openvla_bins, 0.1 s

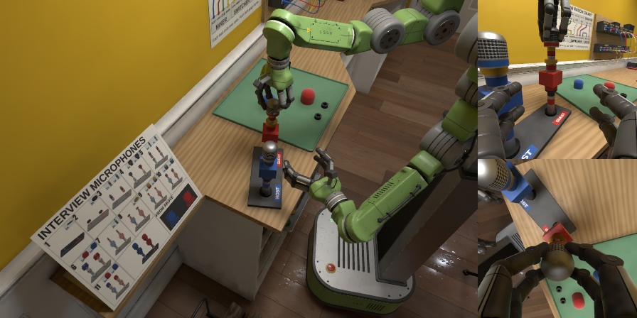R 106 -162 1044, 0 65 76, -73 -52 45, 18, tips 19 -17 146, 18 18 146, -18 17 146, -18 -17 146. L 194 7 1033, -45 -68 58, 90 -34 29, 97, tips 18 56 147, 18 -57 147, -18 -56 147, -18 56 147. Base. Camera 946, 0 -65 -76

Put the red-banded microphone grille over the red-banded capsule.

128 129 129 128 128 128 6 128 128 128 128 128 128 129 128 128 128 128 128 128 128 128 128 128 128 196 128 128 128 128 128 128 128 128 128 128 128 128 128 128 128
